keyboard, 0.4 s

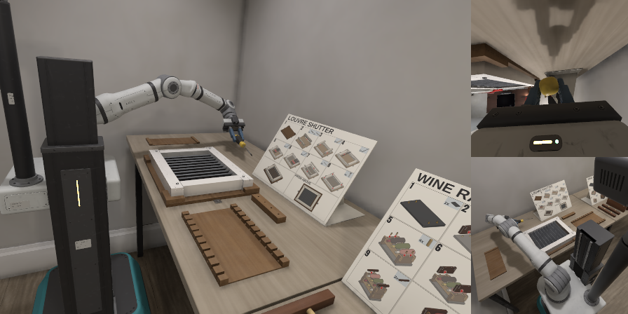R 48 355 1330, 32 56 -76, 92 -1 39, 33. Base. Camera 445, 3 32 95, 100 -9 0

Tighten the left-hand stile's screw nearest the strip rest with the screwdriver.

> a27 r58 w1 i13 j6 x32
